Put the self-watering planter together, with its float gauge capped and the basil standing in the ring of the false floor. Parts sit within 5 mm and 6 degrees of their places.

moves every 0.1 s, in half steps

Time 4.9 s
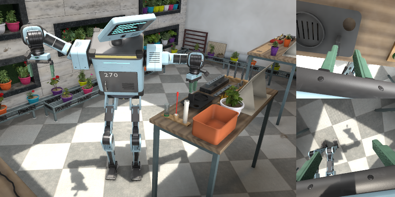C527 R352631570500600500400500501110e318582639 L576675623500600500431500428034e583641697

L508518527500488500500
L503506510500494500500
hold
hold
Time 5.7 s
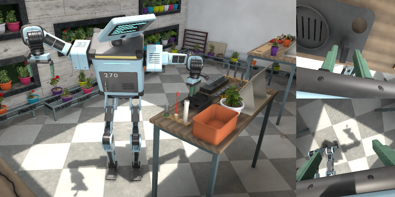C527 R352631570500600500400500501110e318583639 L578685627500600500436500424034e579643703

L500546500
L498534501
L498518501
hold
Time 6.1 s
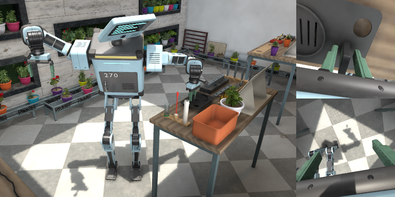C527 R352631570500600500400500501110e318583639 L578692627500600500436500424034e578644704

hold
L500498500500502500466
hold
L500500500
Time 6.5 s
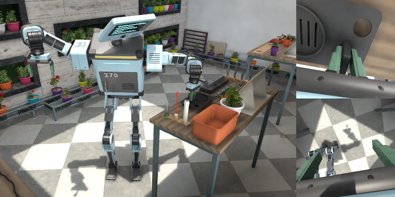C527 R352631570500600500400500501110e318583639 L578692627500600500435500424014e578644704

hold
L500496500
L500476500
L500458500
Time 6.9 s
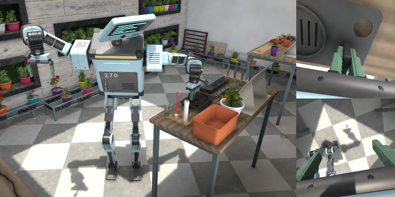C527 R352631570500600500400500501110e318583639 L578690627500600500435500424014e578644704

L500468500
L500488500
hold
hold
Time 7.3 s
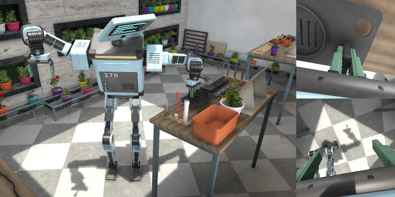C527 R352631570500600500400500501110e318583639 L578686627500600500435500424014e579643703

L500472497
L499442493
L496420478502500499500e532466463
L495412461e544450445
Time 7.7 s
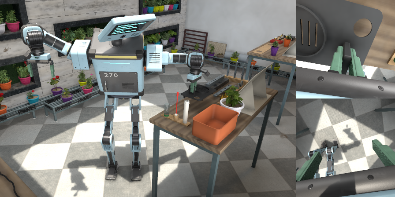C527 R352631570500600500400500501110e318582639 L577673624500600500435500424014e582640699

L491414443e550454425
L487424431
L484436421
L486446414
